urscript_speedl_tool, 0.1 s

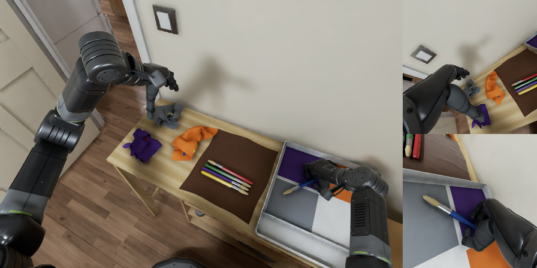R 361 772 328, 0 100 0, -36 0 93, 13, tips 17 27 106, 18 66 107, 7 43 71, -10 41 62, -21 41 56. L -127 429 426, 0 100 0, -47 0 -88, 96, tips 15 12 123, 21 -106 124, 4 -106 125, -13 -107 122, -28 -104 102. Base. Camera 1613, -4 81 58, 100 5 0

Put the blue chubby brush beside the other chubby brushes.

speedl(in_tool([0.000, 0.000, 0.000, 0.00, 0.00, 0.00]), a=5) # right
rq_move(219) # right
set_thumb([0.000, 0.000, 0.000]) # right
set_index([0.000, 0.000, 0.000]) # right
set_middle([0.000, 0.002, 0.014]) # right
set_ring([0.000, 0.002, 0.015]) # right
set_little([-0.002, -0.001, 0.015]) # right
speedl(in_tool([0.000, 0.000, 0.000, 0.00, 0.00, 0.00]), a=5) # left
rq_move(0) # left
set_thumb([0.000, 0.000, 0.000]) # left
set_index([0.000, 0.000, 0.000]) # left
set_middle([0.000, 0.000, 0.000]) # left
set_ring([0.000, 0.000, 0.000]) # left
set_little([0.000, 0.000, 0.000]) # left
set_base([0.000, 0.000, 0.00])
